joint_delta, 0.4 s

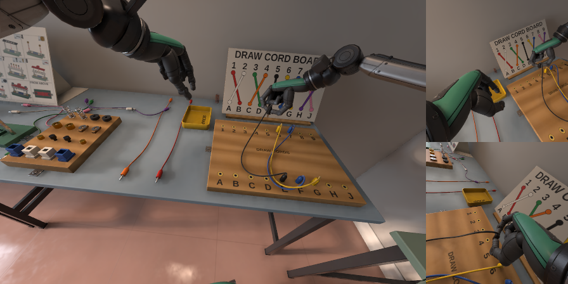R joints -39 110 57 92 121 -53 -9, 596 -303 908, -7 24 -97, 90 43 4, 2, tips 19 34 106, 20 57 109, 6 45 62, -10 43 56, -22 42 51. L joints 111 37 -71 107 77 -64 57, 555 -35 1015, 1 -40 -92, -92 37 -17, 11, tips 15 -28 125, 15 -66 125, 7 -43 74, -10 -40 66, -22 -39 60. Torso joints 127. Base. Camera 216 -18 1162, 70 -18 -69, -19 -98 6

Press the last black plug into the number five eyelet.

R440520485430549513446498t501508496i500490494m500500500r500499500l501500500 L595421433506451261672499t500500500i500501500m500500500r500500500l500500500 B500500500
